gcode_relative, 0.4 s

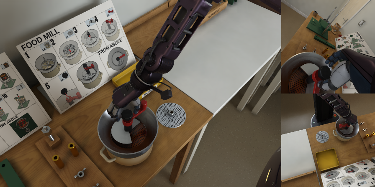R 467 -40 209, 0 1 -100, 49 87 1, 46, tips 12 10 105, 20 68 105, 5 69 106, -8 34 56, -18 33 50. Base. Camera 189 223 804, 39 -47 -79, -77 -64 0

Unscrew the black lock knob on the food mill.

G91 G1 X-0.5 Y-1.2 Z-0.8 A-0.4 B-0.1 C-44.2 S45.8
